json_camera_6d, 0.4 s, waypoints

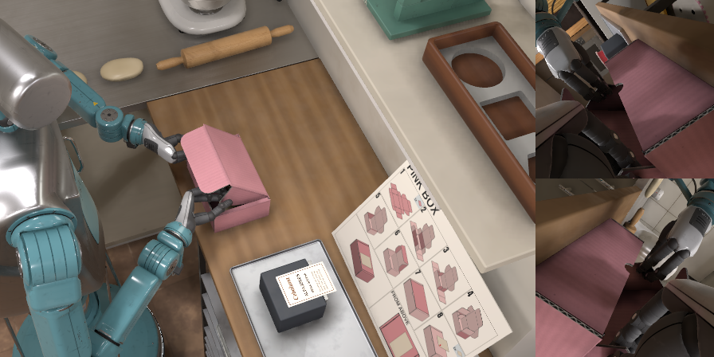R -97 48 1572, 91 -23 35, -37 -83 41, 0, tips 16 39 124, 20 50 125, 5 50 125. L -162 -87 1658, 92 -21 34, -38 -72 58, 0, tips 15 -39 123, 21 -50 125, 4 -52 125. Base. Camera 2353, 6 -55 -83
{"right": {"position": [-0.097, 0.048, 1.572], "rotation": [-0.196, 0.506, 0.840, -0.374, -0.830, 0.413], "gripper": 0.000, "thumb": [0.016, 0.039, 0.124], "index": [0.020, 0.050, 0.125], "middle": [0.005, 0.050, 0.125]}, "left": {"position": [-0.162, -0.087, 1.658], "rotation": [-0.120, 0.655, 0.746, -0.379, -0.725, 0.575], "gripper": 0.000, "thumb": [0.015, -0.039, 0.123], "index": [0.021, -0.050, 0.125], "middle": [0.004, -0.052, 0.125]}, "base": [0.000, 0.000, 0.000]}

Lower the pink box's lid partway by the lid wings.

{"right": {"position": [-0.098, 0.049, 1.573], "rotation": [-0.184, 0.501, 0.846, -0.373, -0.831, 0.412], "gripper": 0.000, "thumb": [0.021, 0.068, 0.109], "index": [0.019, 0.034, 0.118], "middle": [0.006, 0.035, 0.116]}, "left": {"position": [-0.163, -0.086, 1.660], "rotation": [-0.112, 0.654, 0.748, -0.377, -0.724, 0.577], "gripper": 0.000, "thumb": [0.019, -0.067, 0.109], "index": [0.019, -0.033, 0.116], "middle": [0.005, -0.040, 0.118]}, "base": [0.000, 0.000, 0.000]}
